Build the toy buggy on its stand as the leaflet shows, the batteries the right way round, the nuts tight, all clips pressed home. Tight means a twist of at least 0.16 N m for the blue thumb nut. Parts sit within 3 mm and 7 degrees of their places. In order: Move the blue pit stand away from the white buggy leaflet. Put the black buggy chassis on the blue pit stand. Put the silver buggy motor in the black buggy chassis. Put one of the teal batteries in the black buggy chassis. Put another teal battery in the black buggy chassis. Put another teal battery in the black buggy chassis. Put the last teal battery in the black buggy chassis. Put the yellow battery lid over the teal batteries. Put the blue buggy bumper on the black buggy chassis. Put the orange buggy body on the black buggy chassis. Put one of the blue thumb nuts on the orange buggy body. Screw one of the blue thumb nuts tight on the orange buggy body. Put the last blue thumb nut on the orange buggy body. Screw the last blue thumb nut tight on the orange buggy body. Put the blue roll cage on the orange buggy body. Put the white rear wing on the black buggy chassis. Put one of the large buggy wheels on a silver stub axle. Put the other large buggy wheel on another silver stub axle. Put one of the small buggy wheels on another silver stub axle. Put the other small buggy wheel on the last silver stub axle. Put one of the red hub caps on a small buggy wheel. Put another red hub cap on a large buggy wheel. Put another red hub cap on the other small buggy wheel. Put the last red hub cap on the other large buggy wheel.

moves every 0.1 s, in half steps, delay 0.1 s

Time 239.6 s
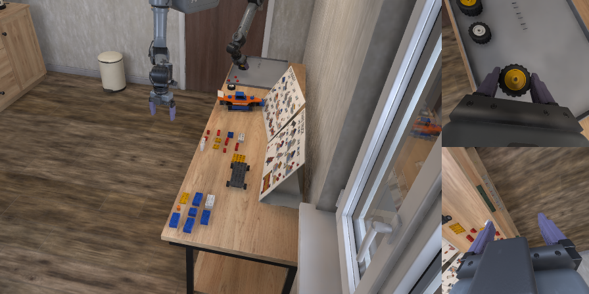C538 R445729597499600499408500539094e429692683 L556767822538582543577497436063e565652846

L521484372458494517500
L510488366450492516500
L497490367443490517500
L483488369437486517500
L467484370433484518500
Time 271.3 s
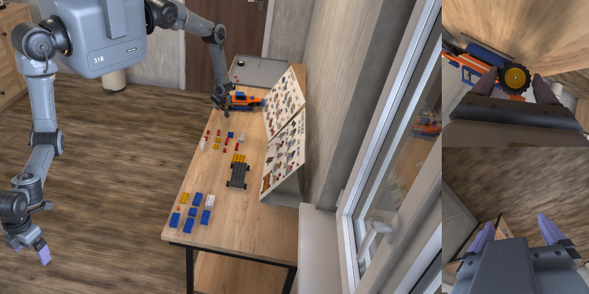C538 R376729403499600499408500539094e360692489 L522770693522566572405532499075e501644654

L476432492493488498500
L468438521482470495500
L460454548469452493500
L459472553462442488500
L463486548461438484500
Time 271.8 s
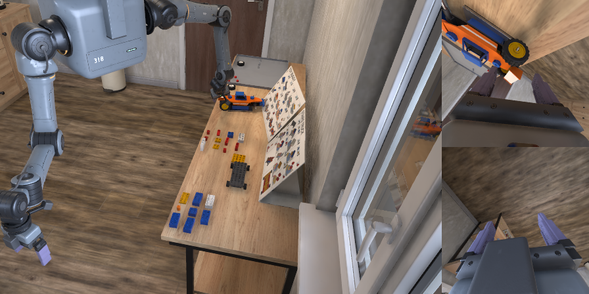C538 R376729403499600499408500539094e360692489 L513755697506578563411533468075e506622658

L464496541461436481500
L470500538461436476500
L473500538466438469500
L474502537469440466500
L474506537472440463500
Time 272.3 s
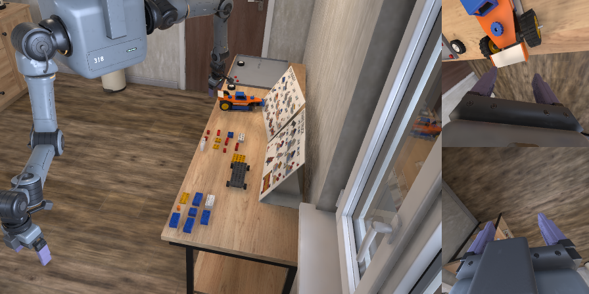C538 R376729403499600499408500539094e360692489 L504755709499595532457528414075e504617660

L476508539478440461500
L477512540483442458500
L480516543488444454500
L481520547492444453500
L481520550499446455500
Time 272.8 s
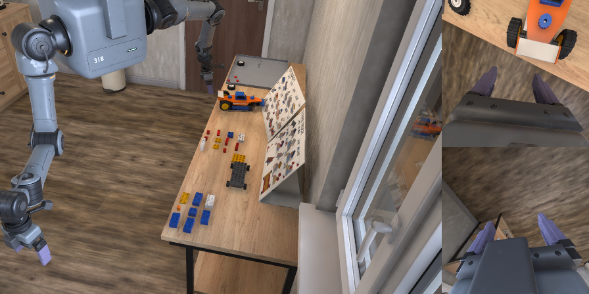C538 R376729403499600499408500539094e360692489 L498758721523595520519515403075e492630667

L479522554505448455500
L478522558510448455500
L472522564516452461500
L467522565518456467500
L472518553517468474500
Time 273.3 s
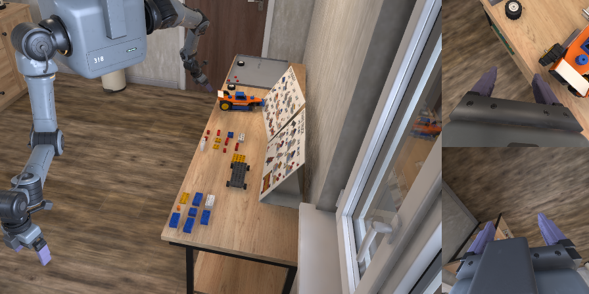C538 R376729403499600499408500539094e360692489 L491763737544580542566504425075e474645669

L480512535512480484500
L492506518507490493500
L498500507503496497500
L499500501
hold
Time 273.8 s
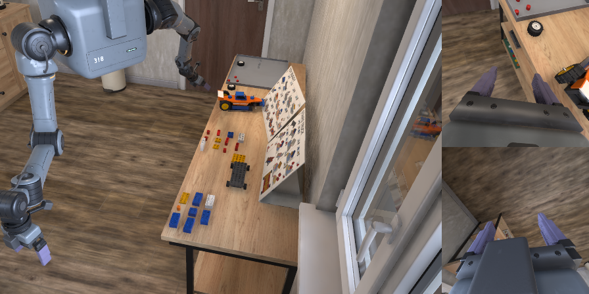C538 R376729403499600499408500539094e360692489 L487765744545572553576501435075e468649669

hold
hold
B500502500
B498510500
B495523500
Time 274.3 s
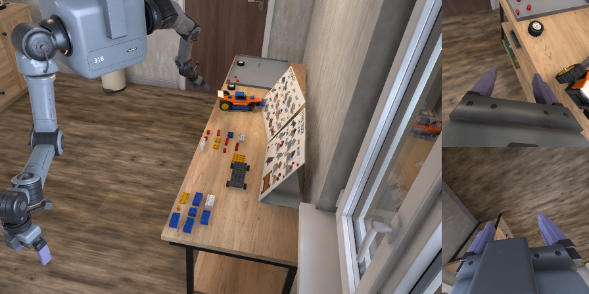C538 R376728404499600499408500539094e361692490 L487766744545572553576501435075e469649670

B493536501
B491546501
B490554501
B489558500
B489558500
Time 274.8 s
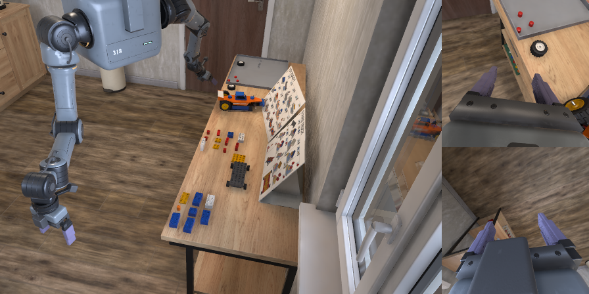C538 R392729427499600499408500539094e376692513 L502765768545572553576501435075e483649693

B490555501
B491550501
B492542501
B494531500
B497518500
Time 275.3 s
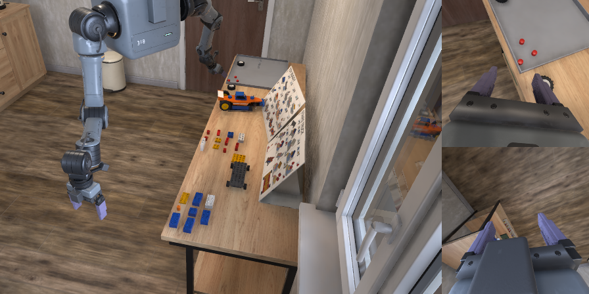C538 R406729450499600499408500539094e390692535 L516765791545571554576501435075e497649715

hold
L497504494
hold
hold
hold
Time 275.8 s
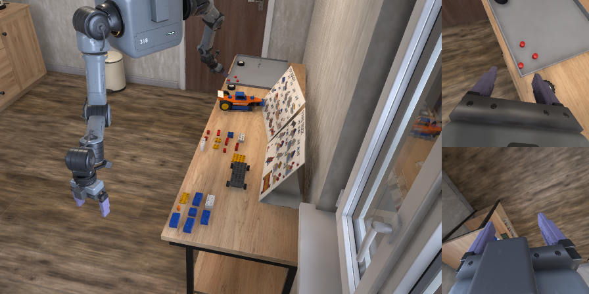C538 R407729450499600499408500539094e391692536 L516765791545572553576501435075e498649716

hold
hold
L501518499500500500494
L507532493
L524522473
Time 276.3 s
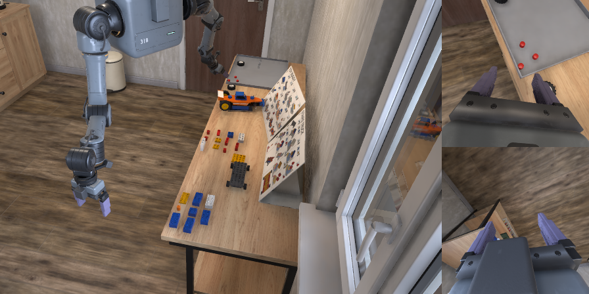C538 R407729450499600499408500539094e391692536 L517769791545572553576501435075e495653714

L547500454500500500504
L568490441
L568494432
L551500446
L530502470
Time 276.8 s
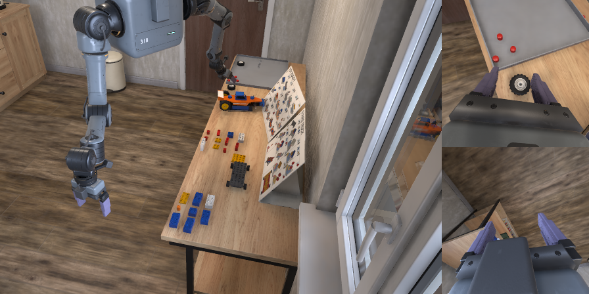C538 R407729450499600499408500539094e391692536 L532768775545571554576501435069e510645714

L513502488
L504500496501500499500
hold
hold
hold
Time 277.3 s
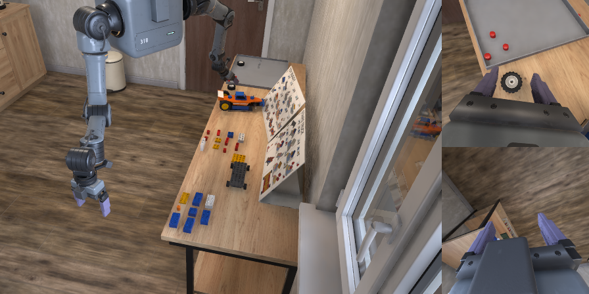C538 R407729450499600499408500539094e391692536 L534769774545571554576501435069e511645714

L498516504
L497534508500498500500
L496540504
L500536500
L500528500
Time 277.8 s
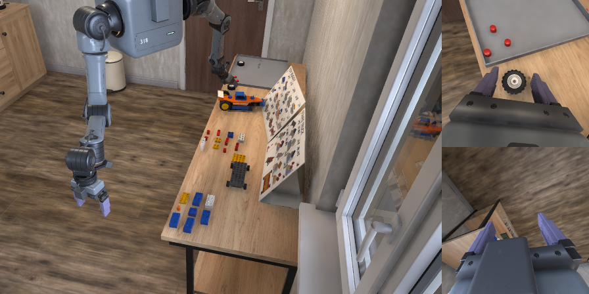C538 R407729450499600499408500539094e391692536 L533777775545571554577501436069e505654711

L499522499
L499514499
hold
hold
hold
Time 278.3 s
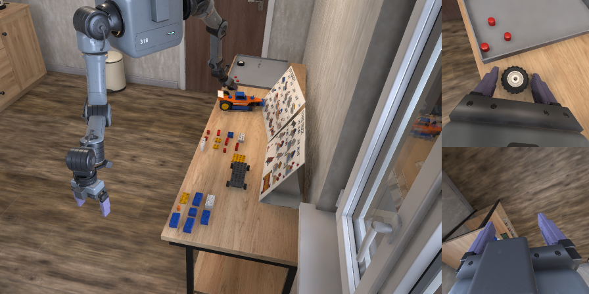C538 R407729450499600499408500539094e391692536 L533780774545571554577501436069e503658709

L500500500500500500474
hold
hold
hold
hold
hold
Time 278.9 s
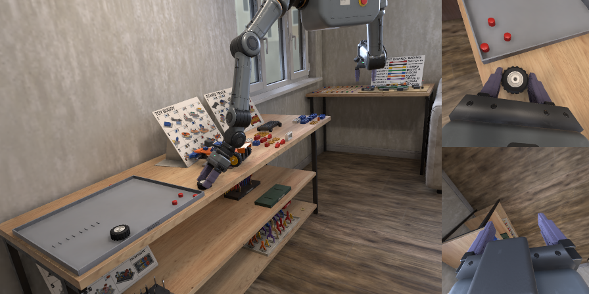C517 R721568768501600501567500426094e700531683 L470619527436571470458501591054e525497573

L504488502501502498500
L509466504502506494500
L515448511502514486500
L526446522503526473500
L534452527502536464500
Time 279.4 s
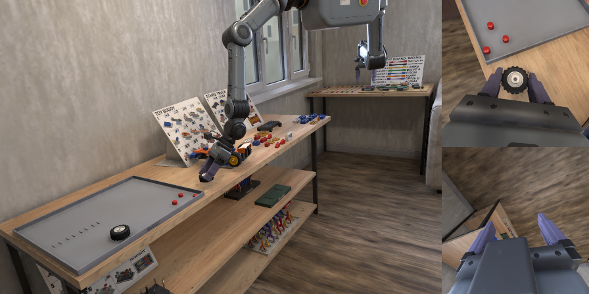C517 R721568768501600501567500426094e700531683 L474609530442578477469504595054e515482572

L536464528500542459500
L533474525494544456500
L530478521490546457500
L528478520485548457500
L527478518480548459500
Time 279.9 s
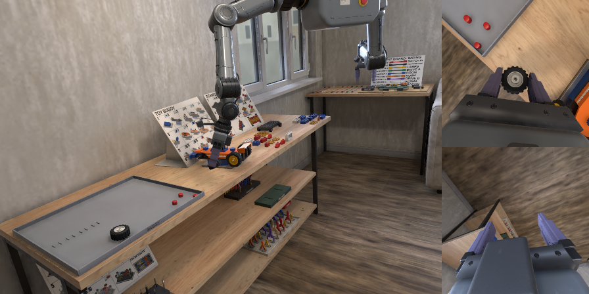C517 R721568768501600501567500426094e700531683 L482602536471595489514516598054e504468579

L525478517475550461500
L523478518472552463500
L520476515469552465500
L516474513463552469500
L514474514461554473500
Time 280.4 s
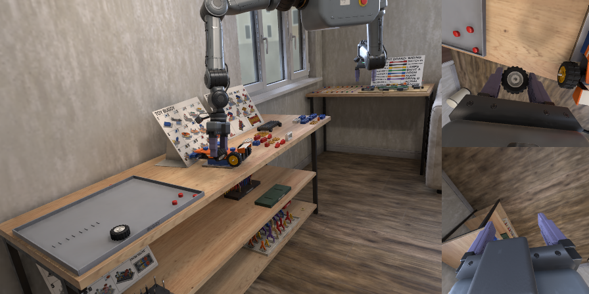C517 R721568768501600501567500426094e700531683 L488596540492596472560527575054e498458586

L512476518460554477500
L509476519458554482500
L504474521458556487500
L503472525459554489500
L502472527459550494500
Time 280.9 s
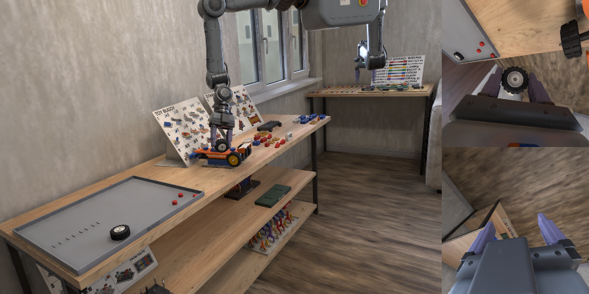C517 R721568768501600501567500426094e700531683 L490588547483578440593533515054e496456590

L502476527467542497500
L502482522477532499500
L499490513487518501500
hold
hold
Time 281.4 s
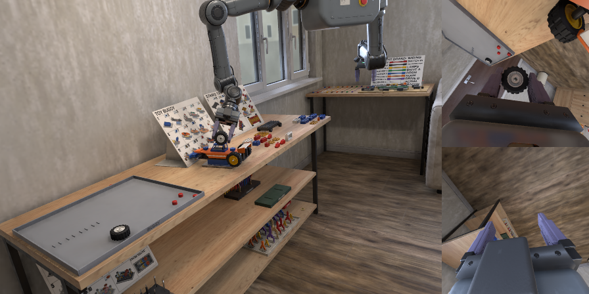C517 R721568768501600501567500426094e700531683 L490584552468566433594531486054e497462590

hold
hold
B503498495
B511494482
B521488465
B530482451
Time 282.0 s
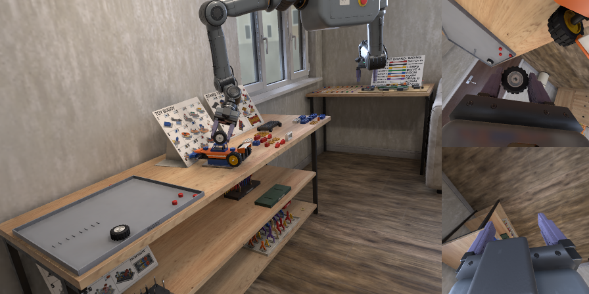C517 R725568767501600500565499424094e701531683 L489583556466566433593532484054e496462595

B535479442
B535479441
B531482448
B524487460
B513493477
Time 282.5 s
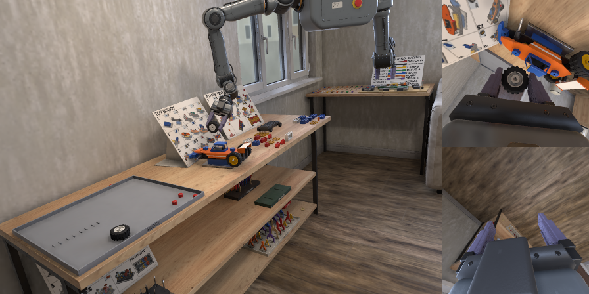C517 R757568767501600501547500412094e715531690 L480584614452566442588532464054e496462652

hold
hold
hold
hold
hold
